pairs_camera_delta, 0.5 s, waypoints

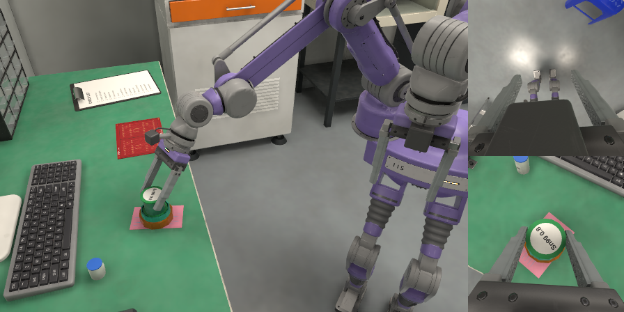R -197 99 919, -45 86 22, -61 -48 63, 58. L 283 48 644, 1 79 62, -87 -30 39, 80. Camera 715, -1 -79 -62

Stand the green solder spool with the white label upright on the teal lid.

R: position x=+0 y=+1 z=+1 grip=+22 | L: position x=+0 y=+0 z=+0
